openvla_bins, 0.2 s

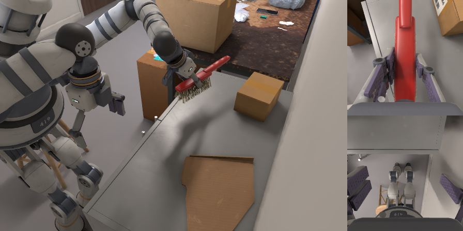R -180 32 622, 1 73 69, -47 61 -64, 120. L 72 -124 896, 42 32 85, 69 49 -53, 35. Camera 646, -1 -73 -69

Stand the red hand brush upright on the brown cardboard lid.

128 128 128 128 128 128 255 121 135 113 127 140 139 55
